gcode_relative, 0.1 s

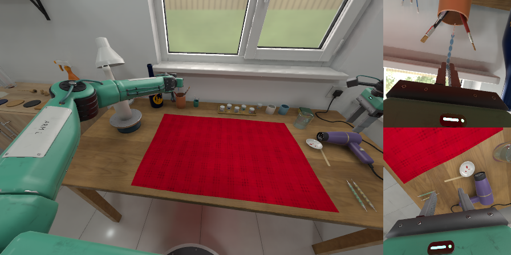R 606 -547 977, 0 0 -100, 96 -27 0, 50. L 961 205 961, 95 -5 -31, 5 100 1, 7. Camera 140 9 1307, 74 10 -66, 13 -99 0

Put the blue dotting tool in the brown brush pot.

T2 G91 G1 X1.2 Y0.4 Z-15.6 A0.0 B0.0 C0.0 S0.0
